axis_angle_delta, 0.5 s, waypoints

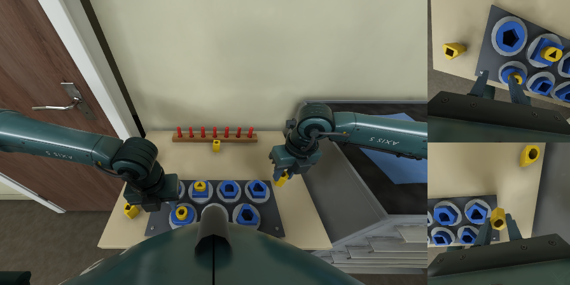R 374 -208 99, 1 0 -100, 16 -99 0, 30. L 288 136 81, -1 -1 -100, 11 -99 1, 44. Base. Head 0 46. Camera 110 -1 514, 70 0 -72, 0 -100 0

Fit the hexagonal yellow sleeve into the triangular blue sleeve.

right position: -7.8 9.4 0.1; rotation: 0.00 0.01 -1.00 33.3; gripper: 0.0
left position: 1.2 10.5 -1.0; rotation: 0.04 -0.04 1.00 14.0
base: 0.0 0.0 0.0
